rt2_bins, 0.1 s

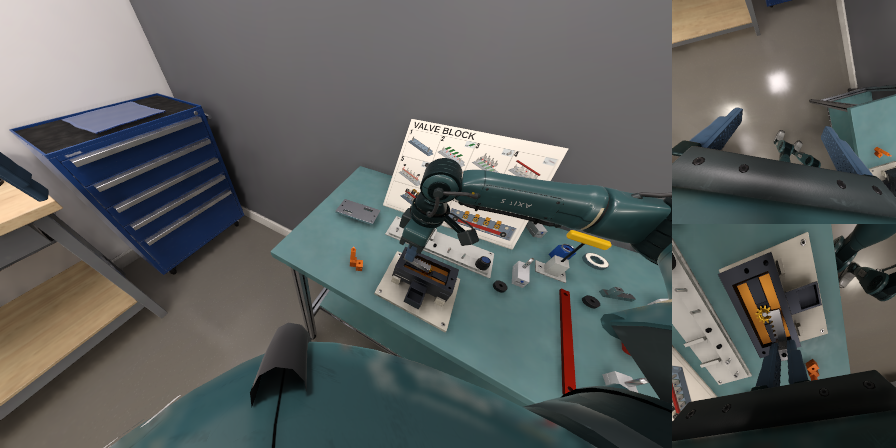R 403 -252 962, 1 0 -100, -67 74 -1, 11. L 403 400 1209, 24 8 -97, 34 -94 0, 110. Base. Head -10 45. Camera 109 -14 1392, 70 -12 -71, -17 -98 0

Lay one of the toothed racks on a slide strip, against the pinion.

0 127 127 126 128 129 133 255 128 128 128 128 128 128 0 128 128 128 128 128
